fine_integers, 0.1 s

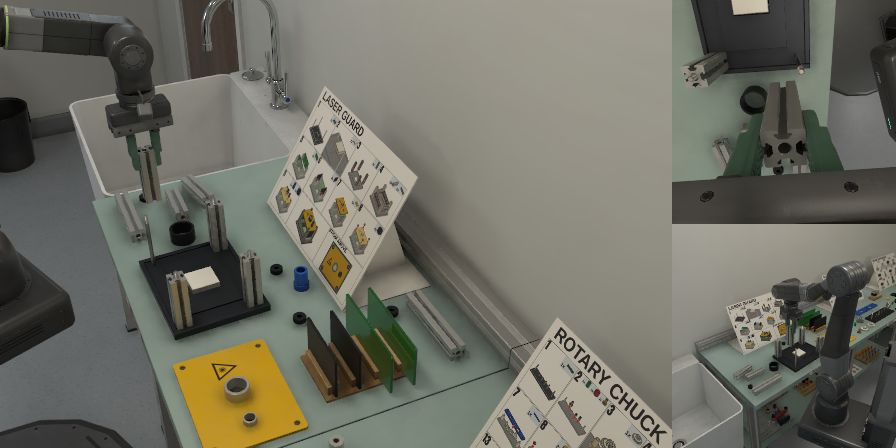R 349 -193 1127, 0 1 -100, -95 32 0, 30. Base. Camera -377 -1413 1923, 59 58 -57, 70 -72 -1
34863,-19273,112711,-18277,25502,51,2988,0,0,0

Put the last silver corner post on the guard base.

32700,-20252,112707,-18076,25730,71,0,5,13,0
